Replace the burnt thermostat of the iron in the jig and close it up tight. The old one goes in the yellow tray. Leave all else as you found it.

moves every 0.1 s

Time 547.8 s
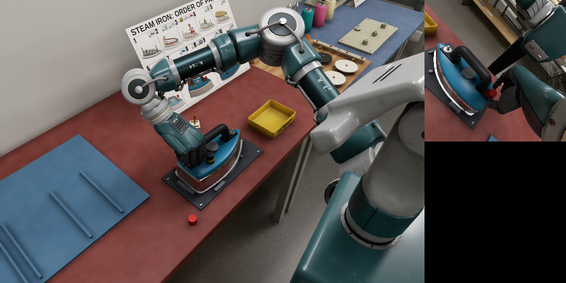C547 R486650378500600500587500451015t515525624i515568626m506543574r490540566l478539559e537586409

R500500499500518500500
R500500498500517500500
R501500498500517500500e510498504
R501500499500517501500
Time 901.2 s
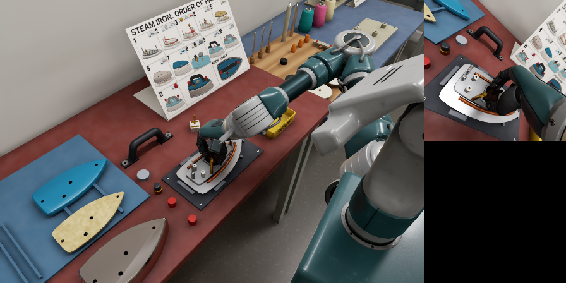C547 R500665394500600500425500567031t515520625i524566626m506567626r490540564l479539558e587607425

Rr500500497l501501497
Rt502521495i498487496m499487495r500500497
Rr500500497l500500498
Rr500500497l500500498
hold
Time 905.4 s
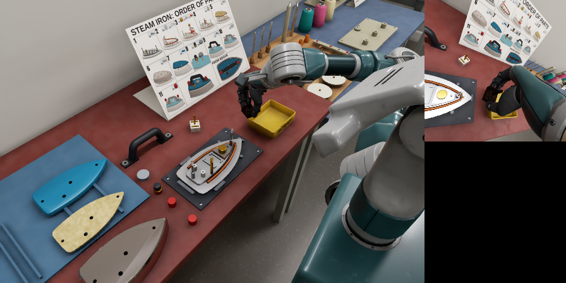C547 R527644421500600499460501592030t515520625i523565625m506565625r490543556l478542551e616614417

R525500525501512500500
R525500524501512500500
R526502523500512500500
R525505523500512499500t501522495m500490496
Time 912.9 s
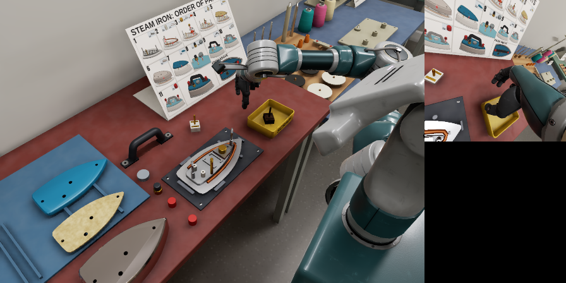C547 R521650437500600500490500600051t516514624i524579626m506579625r491540566l479539560e606610420

R466499495501499501500
R465499494500498501500
R465499494500498500500
R465499494e467488504
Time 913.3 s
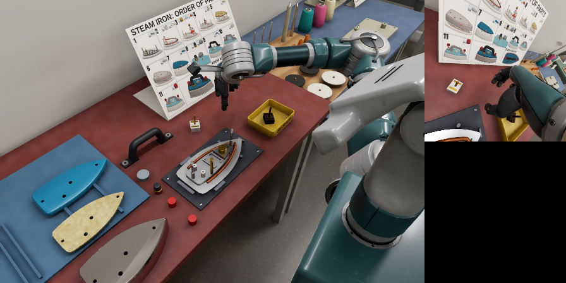C547 R506650436500600500488500599051t516514624i524579626m506579625r491540566l479539560e591605424

R465498494501499500500
R465499494501498501500
R466504494
R474514496
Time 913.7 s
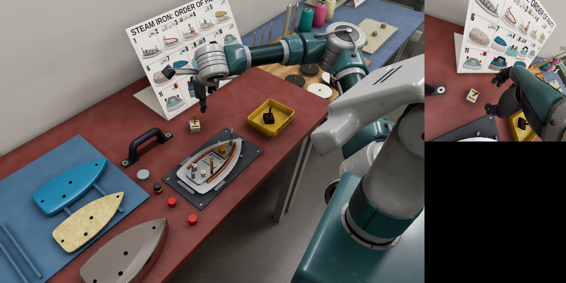C547 R491650434500600501486499599051t516514624i524579626m506579625r491540566l479539560e576601424

R483524497500499500500
R492528498
R498526497
R501520498
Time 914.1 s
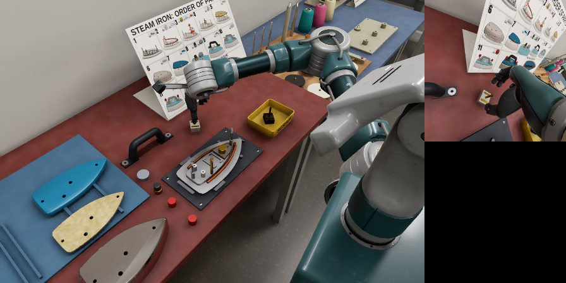C547 R486662433500600500485500599051t516514624i524579626m506579625r491540566l479539560e571605425

R501514498
R501507499
hold
hold
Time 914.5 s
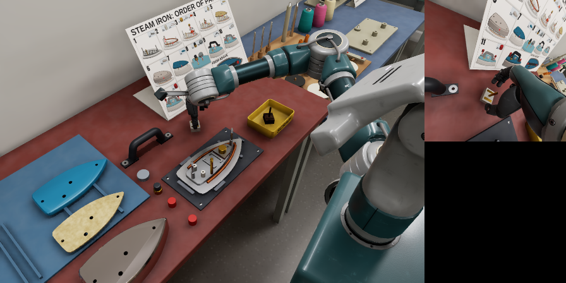C547 R486666433500600500485500599051t516514624i524579626m506579625r491540566l479539560e571607425

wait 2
R501500499
R501502498
R500504498
R500505498
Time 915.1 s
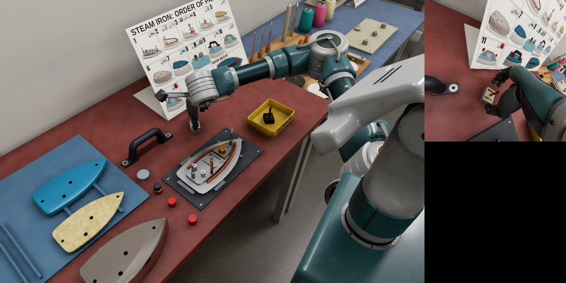C547 R486667433500600500485500599051t516514624i524579626m506579625r491540566l479539560e571607425

R500505498
R500505498
R500505499
R501505499
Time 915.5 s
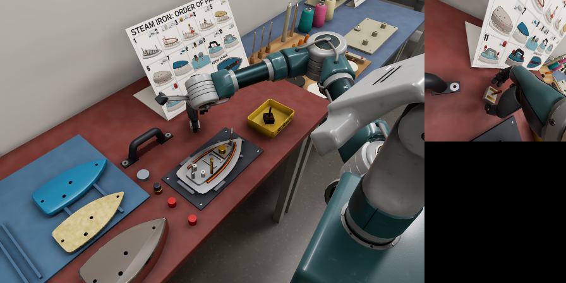C547 R486670433500600500485500599051t516514624i524579626m506579625r491540566l479539560e571608425

R501504499499500500500
R501503499
R500502499
hold
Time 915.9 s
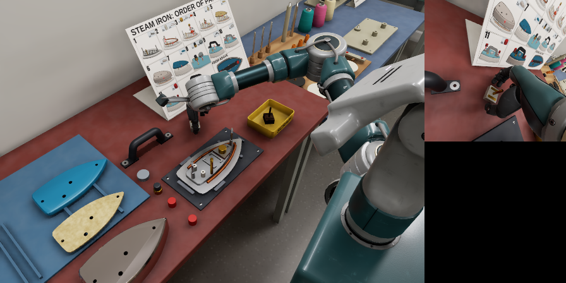C547 R486671433500600499485501599051t516514624i524579626m506579625r491540566l479539560e571609425

hold
Rt499501500i500498499
Rt499505500i500494499m500496500
hold
Rt500505500i500496500m500496500
Rt500504500i500496500m500496500
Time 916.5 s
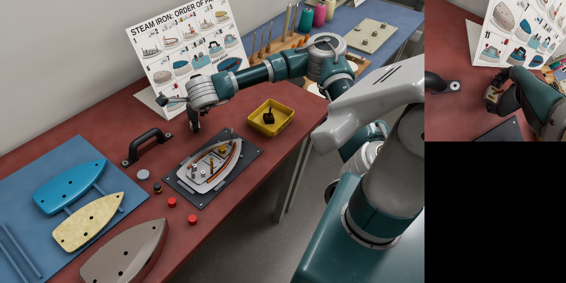C547 R486671433500600499485501599041t515518624i524574625m506575625r491540566l479539560e571609425

Ri500496500m500496500
Rt500503500i500496500m500496500
Rt500503500i500496500m500496500
Rt500500501i500501500m500496500
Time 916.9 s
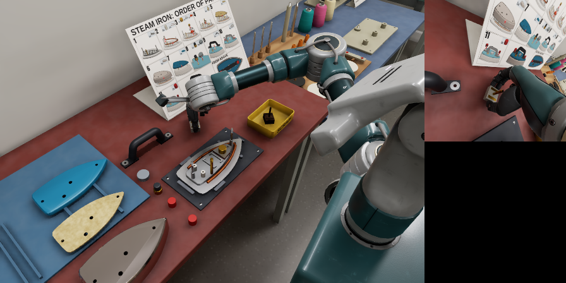C547 R486671433500600499485501599034t515521624i524570625m506571625r491540566l479539560e571609425

Rt500499500m500499500
Rt501506499i499498499m500499499
Rt501513497i499494499m500496498r499500497l500500497
Rt501518496i499491499m500493498
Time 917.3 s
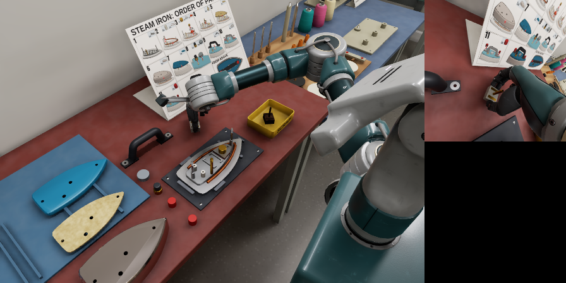C547 R486671433500600499485501599032t515522624i524570625m506570625r490540565l479539559e571609425

Rr500500497l501500497
Ri499491498m500492498r500500497l501501498
Rl501501498
Rr500500497l500500498
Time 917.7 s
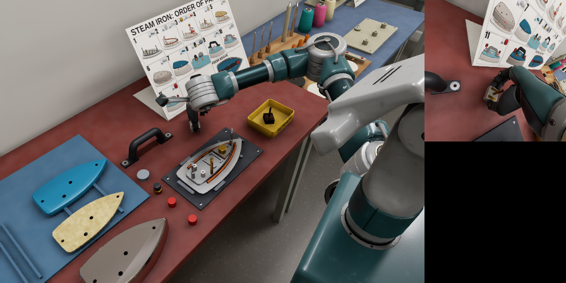C547 R486671433500600499485501599031t515523624i524569625m506569625r490540561l479540555e571609425

Rl500500498
Rr500501497l500500498
hold
R501497499r500501498l500501498
R501494499
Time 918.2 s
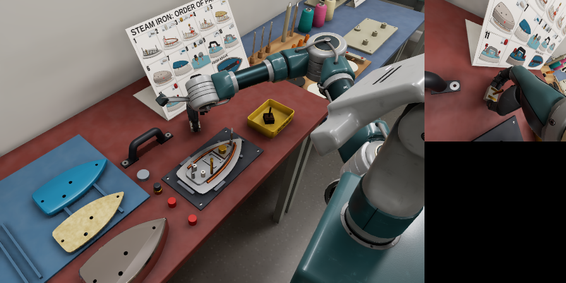C547 R486670433500600499485501599031t515523624i524569625m506569625r490541557l478541552e571609425

R500490499
R500486499501499500500r499501499l500501499e502492499
R501480498
R501475498500499500500
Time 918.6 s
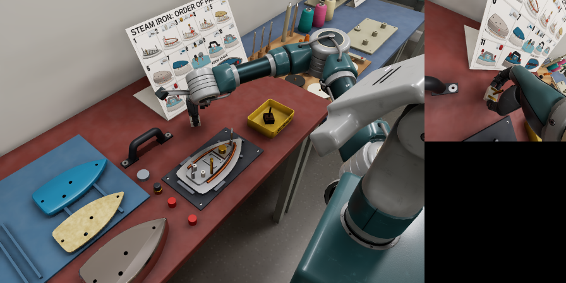C547 R486664433500600500484500599031t515523624i524569625m506569625r490542556l478542551e572606425

R501472498500498500500
R501470499500498500500
R501468498500497500500
R502468496500496500500
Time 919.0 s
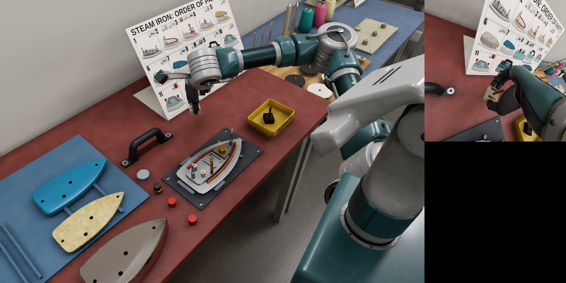C547 R487651432500600500480500598031t515523624i524569625m506569625r490542556l478542551e574602424

R504472489501494500500
R507479479501491500500
R508488473500488500500
R509495471500487500500
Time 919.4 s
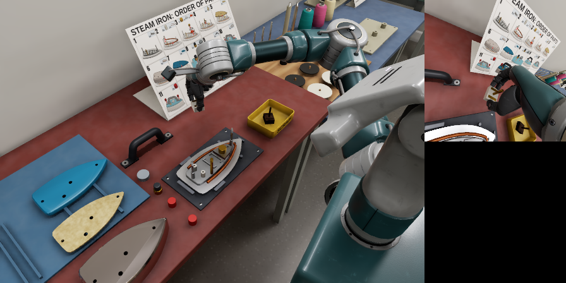C547 R490643424500600500466499594031t515523624i524569625m506569625r490542556l478542551e578599424

R510499470500487500500
R510500469500487500500
R510499468500486500500e512499499
R510499468499486500500
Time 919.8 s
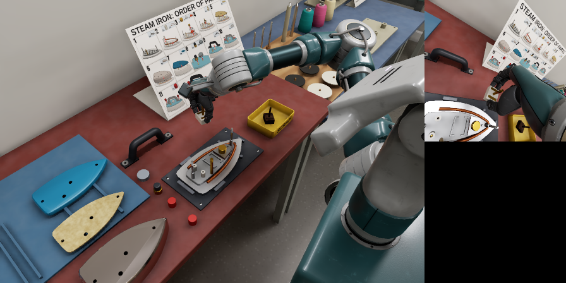C547 R494643411499600501448499585031t515523624i524569625m506569625r490542556l478542551e583600424

R511499469499487499500
R511500469500487499500
R510502469500487500500
R509505470500487500500
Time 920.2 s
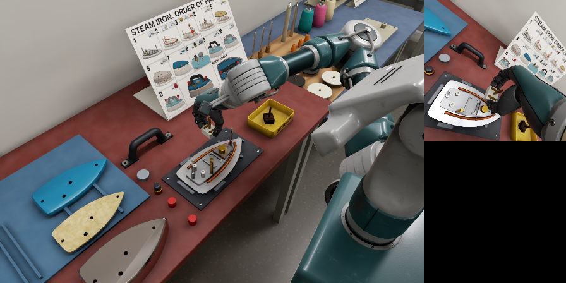C547 R499644398499600501432499573031t515523624i524569625m506569625r490542556l478542551e586600424

R507514477499490500500
R504523487499494500500
R501527494500497500500
R500526498
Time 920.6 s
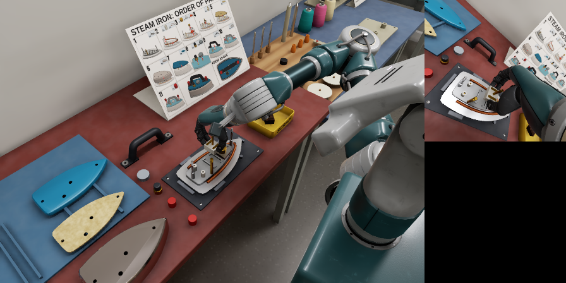C547 R500654393500600500426499567031t515523624i524569625m506569625r490542556l478542551e587604424

R500522498e502507501
R501518499
R501513499
R501510499
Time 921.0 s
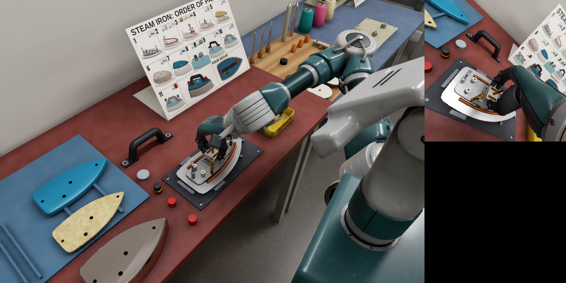C547 R500661393500600500426499567031t515523624i524569625m506569625r490542556l478542551e587606425

R500505498
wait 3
R500500499
R500500499500501500500
R500501499
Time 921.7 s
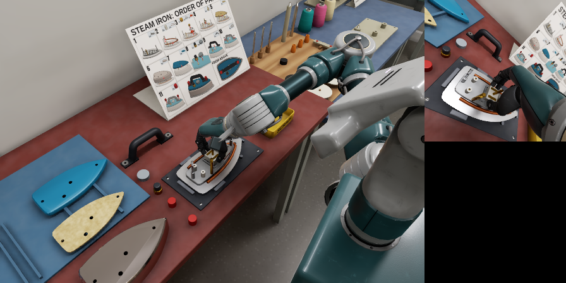C547 R500662393500600500426500568031t515523624i524569625m506569625r490542556l478542551e586607425

R500501499
R500502499t502516497r500501500
hold
R501502499
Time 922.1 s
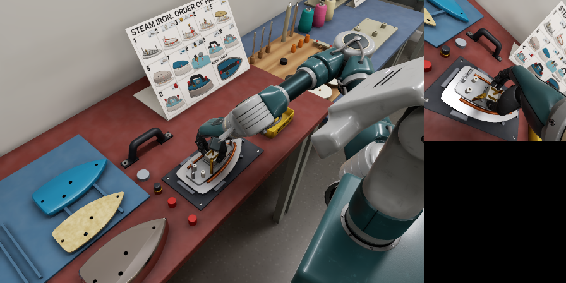C547 R500663393499600500427499568031t515523624i524569625m506569625r490543556l478542551e586607425

R500500499
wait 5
R501500498
hold
R501499497
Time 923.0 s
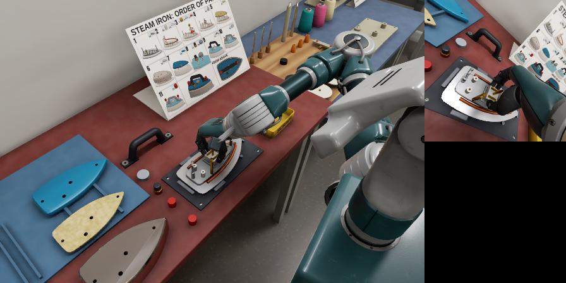C547 R500663393500600500427500568031t515523624i524569625m506569625r490543556l478542551e586607425

hold
R501499497
hold
R500500498
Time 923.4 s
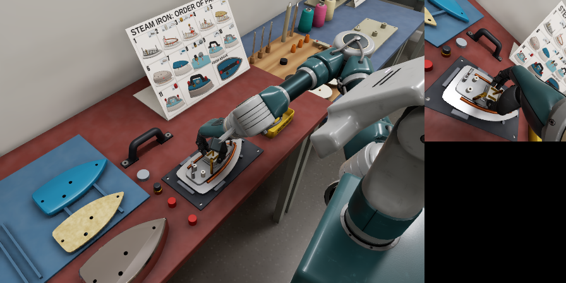C547 R500663393500600500427500568031t515523624i524569625m506569625r490543556l478542551e586607425

R500501498
R500502499
hold
R501502499
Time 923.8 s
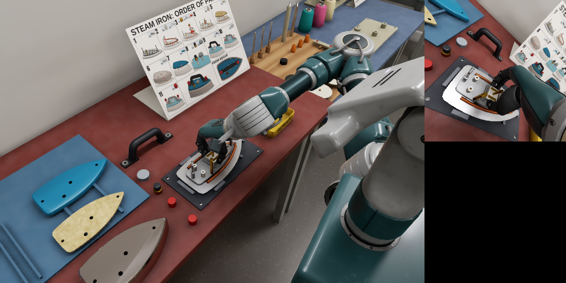C547 R500664393500600500427500568031t515523624i524569625m506569625r490543556l478542551e586607425

R500502498
R500502498
hold
R501501498
hold
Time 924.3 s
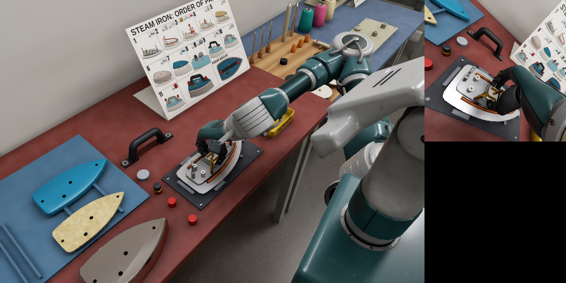C547 R500664393499600500427499568031t515523624i524569625m506569625r490543556l478542551e586608425

hold
R500499499
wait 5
R501501498
hold
hold
hold
hold
Rt501508498i500496499m500496499
Rt499500500i500499500m500499500
Rt500499500i500501500m500501500
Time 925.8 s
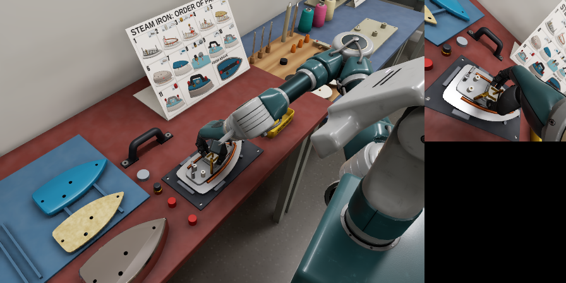C547 R500664393499600500427499568033t515522624i524570625m506570625r490543556l478542551e586608425

R500501499t500498500i500501500m500501500
Rt500498500i500502500m500502500
Rt500497500i500503500m500503500
Rt500493500i500508500m500508500r500499502l500499503
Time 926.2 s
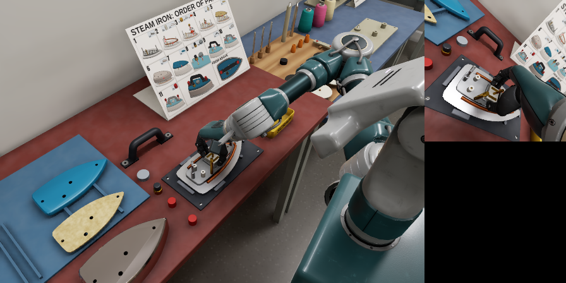C547 R500665393500600500427500568039t515519624i524573625m506573625r490543556l478542551e586608425

Rt500488500i500513500m500513500r500498506
Rt500485500i500516500m500516500r500500505l501498506
Rt500483500i500517500m500517500r500500503l501499503
Rt500483500i500517500m500517500r500500502l500500503
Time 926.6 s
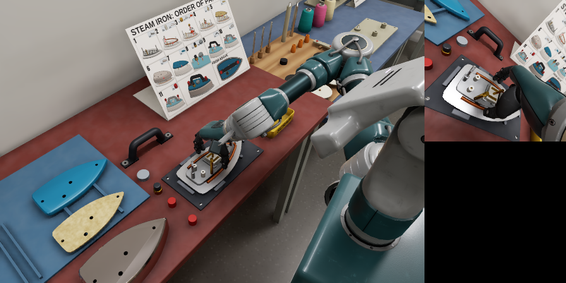C547 R500665393500600500427500568079t515500625i524594626m506594626r490542562l478540556e586608425

Rt501487499i499510500m500513500r500500502l500500502
Ri499506499r500500502
Rr500500502
Rl501500501
hold
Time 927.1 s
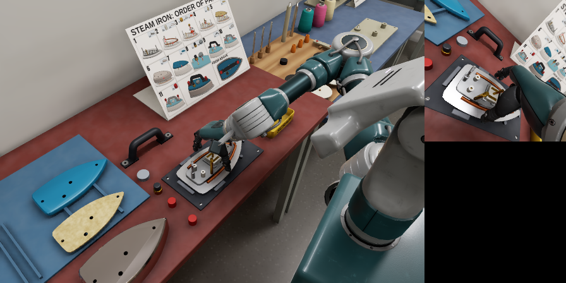C547 R500665393500600500427500568096t515490624i523603625m507604626r490541565l478540558e586608425

R501497498r500499501l500499501
R501491498l500499501
R501484498r500499501
R500477499
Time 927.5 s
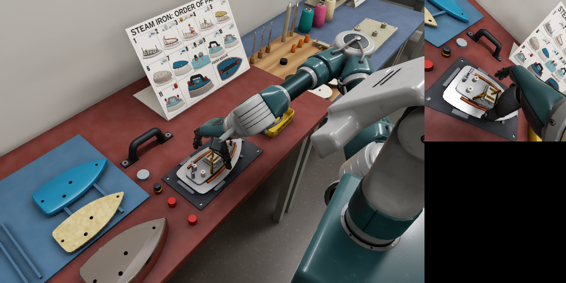C547 R500661392499600500427499568096t515490624i523603625m507604626r490540566l479539560e586607425

R498470499
R497465498
R491467494
R481476487
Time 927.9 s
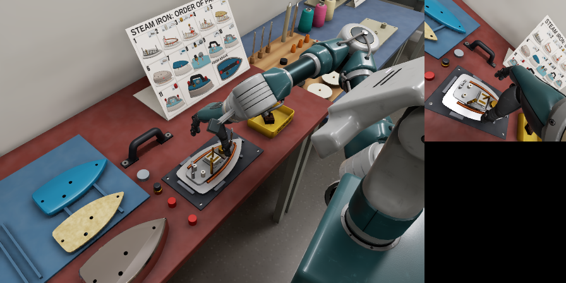C547 R499648392499600500427499568096t515490624i523603625m507604626r490540566l479539560e584601424

R472488482500499499500e464481497
R467497479
R467502480
R467503481
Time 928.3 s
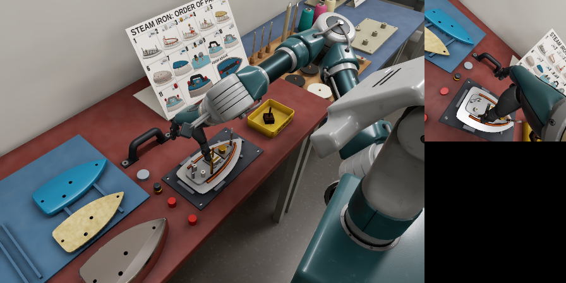C547 R485645384501600500426500567096t515490624i523603625m507604626r490540566l479539560e566595422

R467503481500499501500
R467502479
R467503479
R466504479
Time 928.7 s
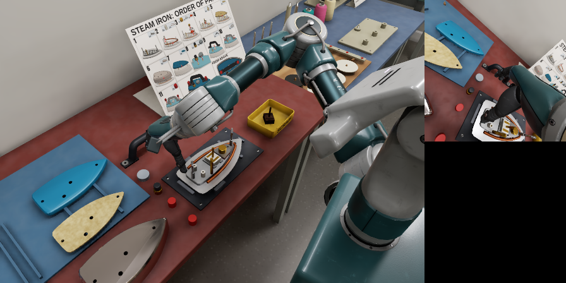C547 R471646376500600500425500567096t515490624i523603625m507604626r490540566l479539560e549593417

R467504478500499500500e465497484
R468503478
R468502478500499501500
R467503479
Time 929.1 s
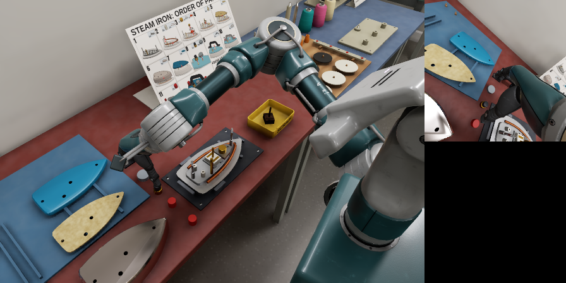C547 R456648367501600500425501566096t515490624i523603625m507604626r490540566l479539560e533592409

R467503480
R467503480
R468505480500499501500
R468509480
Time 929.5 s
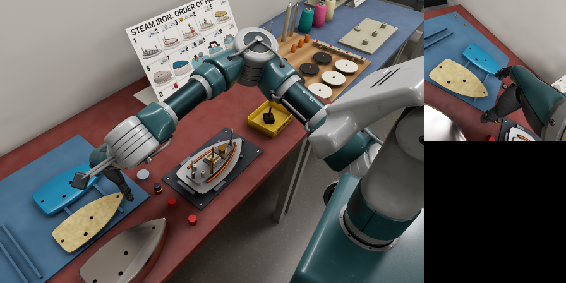C547 R441650358500600500424500565096t515490624i523603625m507604626r490540566l479539560e521594400

R471517481
R474523482
R479526484
R484523487
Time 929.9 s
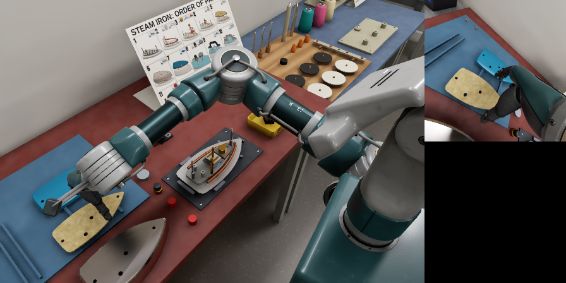C547 R430659351500600500424500565096t515490624i523603625m507604626r490540566l479539560e510599391

R488518490
R492513493
R495508495
R498503497
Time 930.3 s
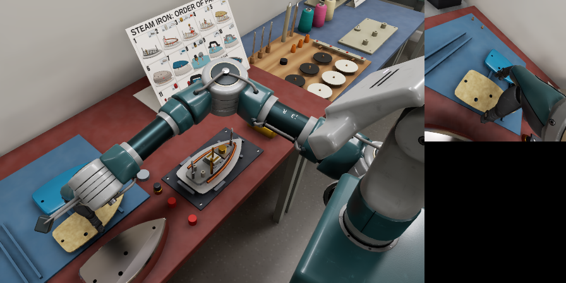C547 R426665348500600500424500565096t515490624i523603625m507604626r490540566l479539560e507603387

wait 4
R501500499
hold
hold
hold
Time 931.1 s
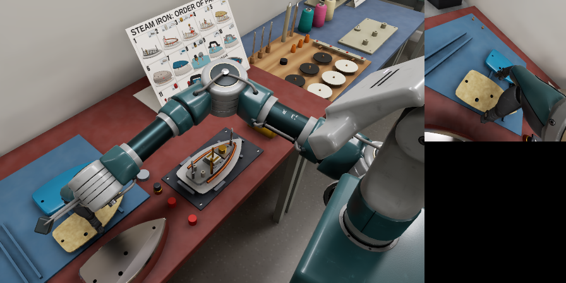C547 R426666348500600500424500565096t515490624i523603625m507604626r490540566l479539560e507603387

R501504500
R502509500501499499500
R502512500
R501511500
